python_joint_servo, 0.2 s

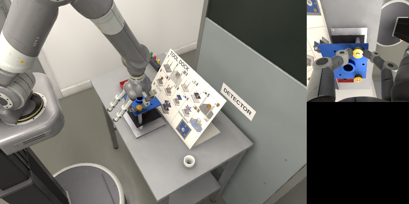R joints 30 31 28 128 -40 32 -161, 468 -32 1002, -1 0 -100, -100 5 1, 22, tips 0 -24 175, 30 122 160, 0 21 177, -30 126 155. Torso joints 914. Base. Camera 211 -651 1792, 31 58 -75, 88 -48 -1
arm.servo_j([0.524, 0.547, 0.497, 2.238, -0.705, 0.560, -2.816])
arm.gripper.move(0.022)
arm.move_thumb(0.000, -0.024, 0.175)
arm.move_index(0.030, 0.122, 0.160)
arm.move_middle(0.000, 0.021, 0.177)
arm.move_ring(-0.030, 0.126, 0.155)
torso.move(0.914)
base.move(0.000, 0.000, 0.000)

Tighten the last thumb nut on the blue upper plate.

arm.servo_j([0.454, 0.529, 0.418, 2.239, -0.610, 0.536, -2.573])
arm.gripper.move(0.006)
arm.move_thumb(0.000, -0.017, 0.173)
arm.move_index(0.030, 0.126, 0.155)
arm.move_middle(0.000, 0.011, 0.174)
arm.move_ring(-0.030, 0.126, 0.156)
